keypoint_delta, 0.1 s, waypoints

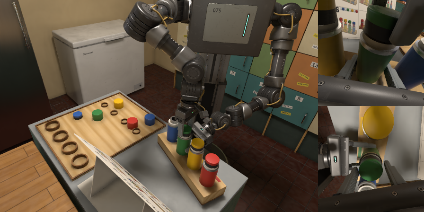R 133 602 697, 0 100 0, -67 0 -74, 61. L 134 696 698, -83 37 -42, -46 0 89, 60. Base. Camera 1550, 2 57 82, 100 -3 0

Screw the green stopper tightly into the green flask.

R500501500463499514537499486 L500499501506502490497502508 B500500500
